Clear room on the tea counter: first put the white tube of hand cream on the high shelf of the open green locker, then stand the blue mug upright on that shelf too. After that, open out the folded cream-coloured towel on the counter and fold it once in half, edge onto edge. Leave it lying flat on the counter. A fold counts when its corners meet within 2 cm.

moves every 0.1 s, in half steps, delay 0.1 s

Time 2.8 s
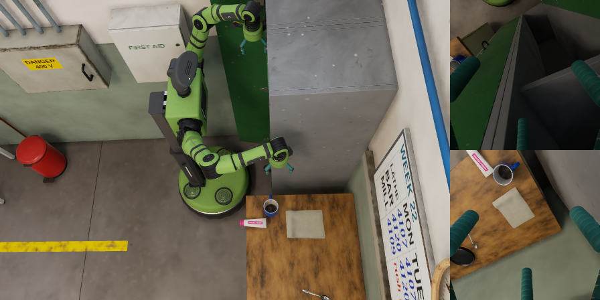C566 R511919405500600500502500600102e443872391 L491865529500600500502500600102e437843556

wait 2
R500502498500502500500
R501504496498504499500
R504510491497508497500
R505514486497512495500
R506518482496516493500e486496495
R506522476494520491500e484494496
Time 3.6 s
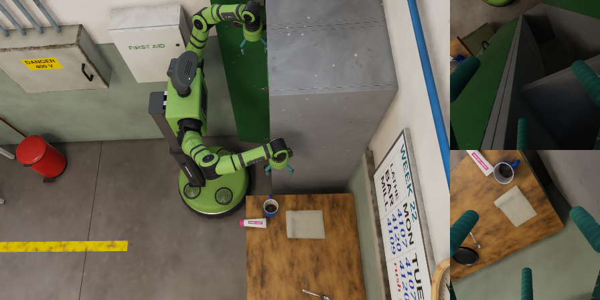C566 R511921404502600499506501600102e442872391 L491865529500600500502500600102e437843556

R505526472493524487500e480492495
R505530470492528485500e478494493
R504534466494532485500e475496490
R503540462494534483500e472496488
R502544458495536481500e470496487
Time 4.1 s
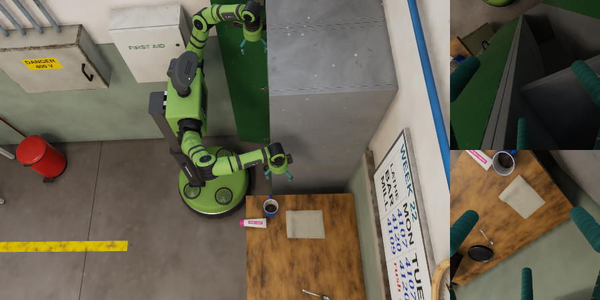C566 R512926398509599493524504597102e439871390 L491864529500600500502500600102e438844556

R500550457497538480500e468498485
R497554455499540478500e466498486
R492558459503542477500e461500485
R488562462506544474500e459500483
R482568467510544475500e456502482
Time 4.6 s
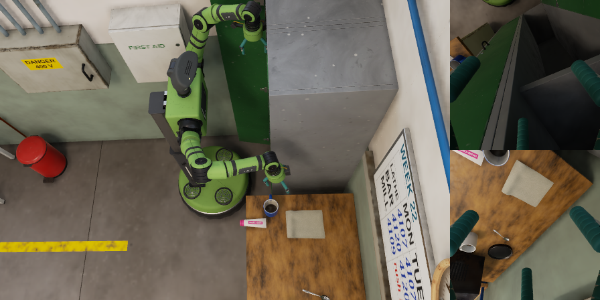C566 R512936390521597488548500587102e432871387 L491865529500600500502500600102e437843556

R477572473514546474500e454504482
R472574480520546472500e453506483
R474572488525544467500e448510480
R487558499527534458500e443516477
R509534510526520446500e440522476
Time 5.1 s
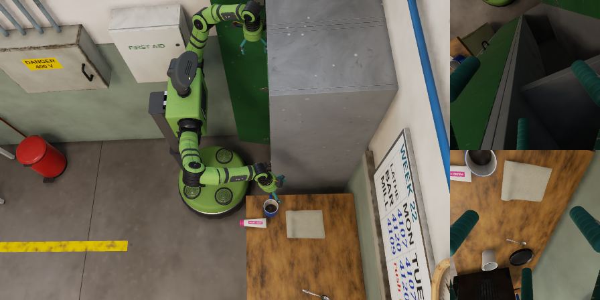C566 R508950385535593491571480568102e424871384 L491865529500600500502500600102e437843556

R533498525523500435500e438530474
R552462537519480425500e439536472
R558434550508462422500e442540473
R552420551493448423500e449542476
R537418549476440428500e454542478
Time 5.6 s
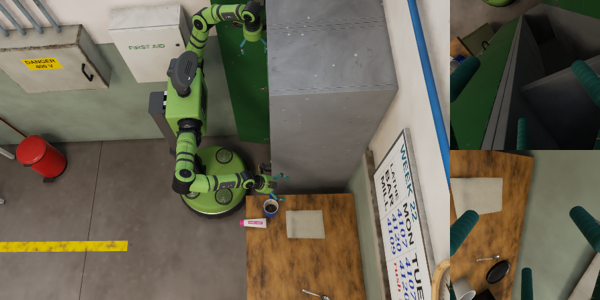C566 R515947390572569505549444566102e412877378 L491865529500600500502500600102e438843556

R522422540459434432500e458542481
R509434535443432436500e461540483
R497446532434432440500e465542484
R486460534426432444500e468544485
R475476541423430447500
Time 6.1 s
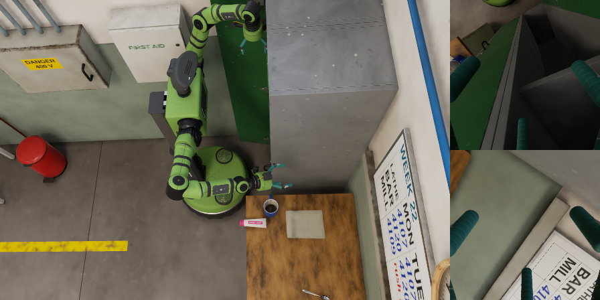C566 R518933398589537526491459591102e404884375 L491865529500600500502500600102e437843556

R465494550422428449500
R456510554420428452500e479542489
R448526558421426456500e481544488
R442542558422426459500e485544489
R435558553421424464500e489542490
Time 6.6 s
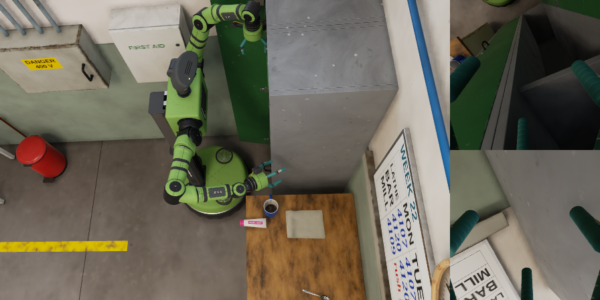C566 R511933407581528551444518581102e399892372 L491865529500600500502500600102e437843556

R431574546422424466500e494540491
R427586539422424470500e494540491
R427596528423424474500e500538492
R426602516424424477500e504536493
R426606502425426481500e507532494
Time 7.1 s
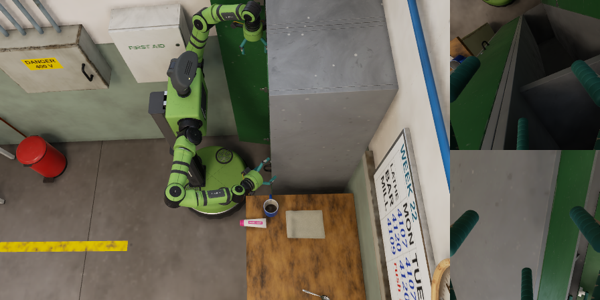C566 R497948415559544568425562524102e397900371 L491865529500600500502500600102e438843556

R429606489428428483500e505532495
R432606476429430487500e505534495
R437602462430432491500e511532495
R442598450431434494500e511528495
R448590441433436496500e516524496
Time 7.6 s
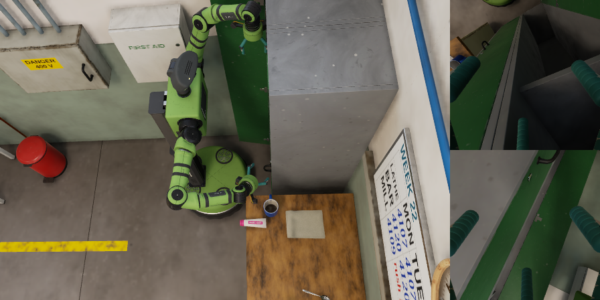C566 R484968412533571562437566458102e398907370 L491865529500600500502500600102e437843556

R455582433436440499500e516520496
R461572427438444501500e517522496
R469562423441448502500e516520496
R474552420443452504500e516518496
R478542419446456505500e514514497
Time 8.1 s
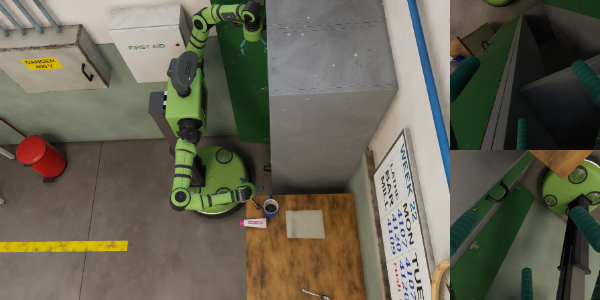C566 R476983399514592537463540416102e401911369 L491865529500600500502500600102e437843556

R482534420450462506500e514512497
R487526423454466507500e512510497
R491518428456468507500e514508499
R494512434461472508500e514508499
R495506439465476507500e512506499
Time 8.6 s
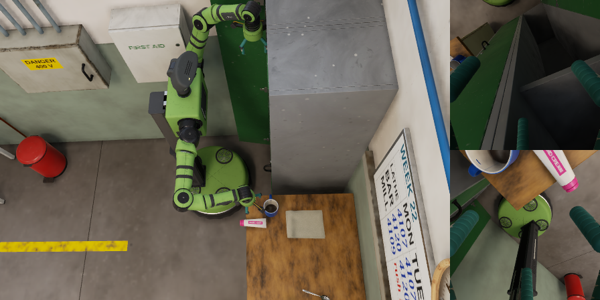C566 R473989384504600509485509401102e404913369 L491864529500600500502500600102e437844556

R497504445468480506500e508508500 Le501500498
R499500453472482505500
R499498461476486504500
R501498469481488505500
R499498478486492503500
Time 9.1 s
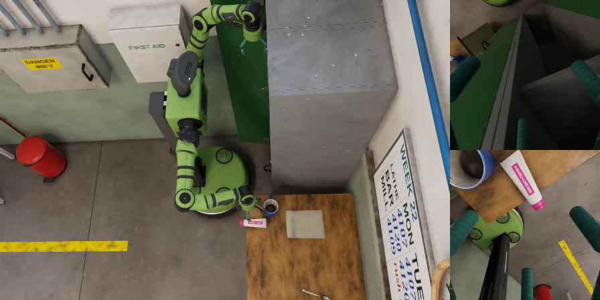C566 R473989374501599489498489401102e405915369 L491865529500600500502500600102e438844555

R501500485
R500500492496498501500
hold
hold
hold
hold
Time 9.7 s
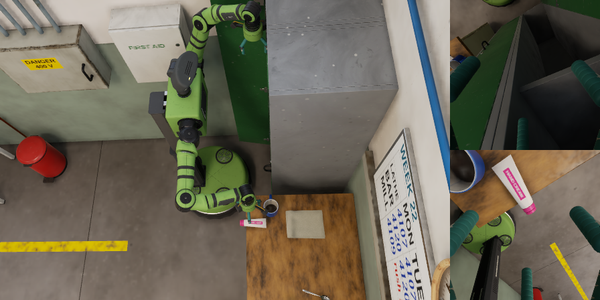C566 R473989372500599485501485401102e406915369 L491865529500600500502500600102e438844555

R500520500 L495496481492500500500e502498508
R500544500500500500494 L492492459484500500500e505502513
R500580500 L485488430471500499500e510504522
R500606500500500500492 L481484406462500497500e513506526
R500624500 L477478390454500497500e513510530
R498626500 L475474383450500498500e518510531
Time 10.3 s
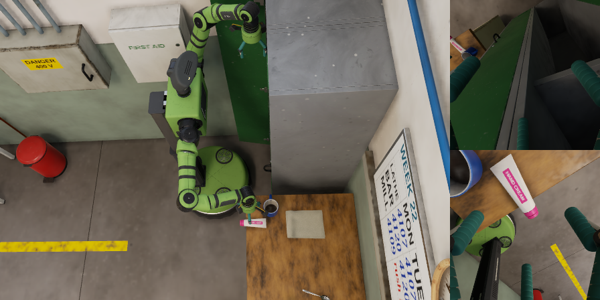C566 R473998372500599485501485401091e409916369 L489863521501599488502512599102e439844558

R498606500500498498500 L473468381448500498500e520512530
R498580500 L471462383448500498500e516510525
R500548500 L470454386448500496500e508506517
L471448390448500496500e507506513
R500508500 L471440392446500497500e509508510
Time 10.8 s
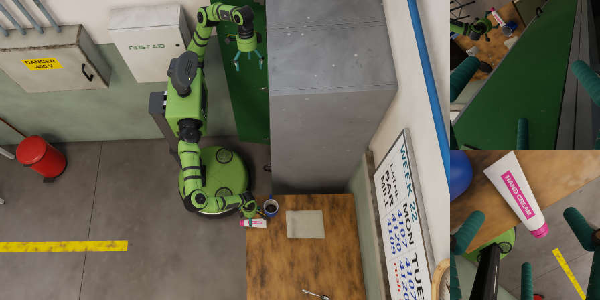C566 R473999372500599485502485401091e417920369 L485857498503590458502542591102e442846562

L472436394446500497500
L473430398446500497500
L474426403448500496500
L476420409448500496500
L477416413448500496500
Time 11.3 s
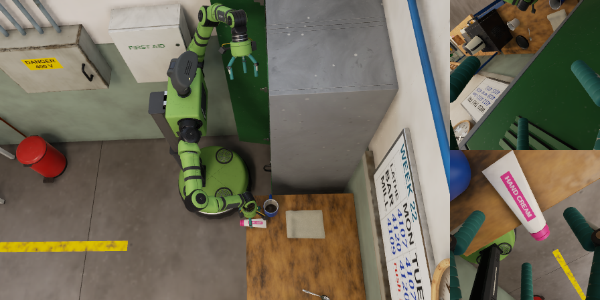C566 R473999372501599484502484401091e417920369 L480845478505571429504570571102e443847563

L478410419446500497500
L481406424448502496500e500498490
L483402430448500496500
L486400435448500496500
L488396443448500496500
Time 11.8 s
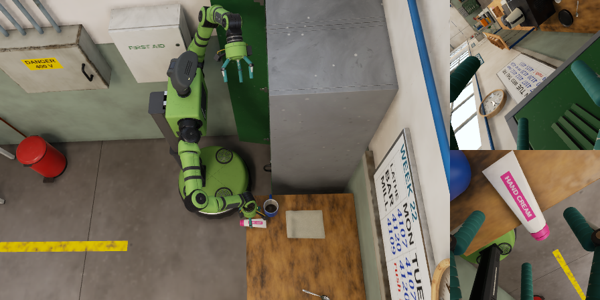C566 R473999372501599484502484401091e417920369 L476828462506543410506590543102e443846561

L492396450448500496500
L493394456448500496500
L497392464448500498500
L498392467448500498500
L499398471452500497500e511504469
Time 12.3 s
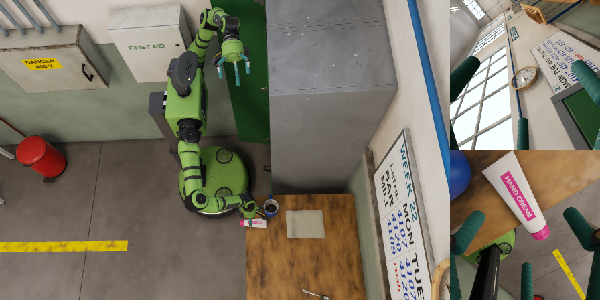C566 R473999372501599484502484401091e417920369 L474808452507510401508599511102e445847557

L501414477458500498500e509504471
L500434484468500497500
L500460490479500499500
L501480496
hold
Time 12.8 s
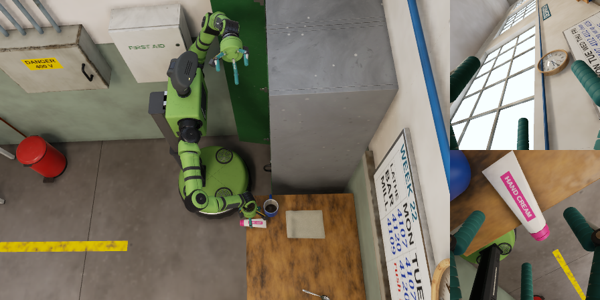C566 R473999372501599484502484401091e417920369 L473793448507485401510598485102e446847552

hold
hold
hold
R491522498498504500497
R485544498498508500500
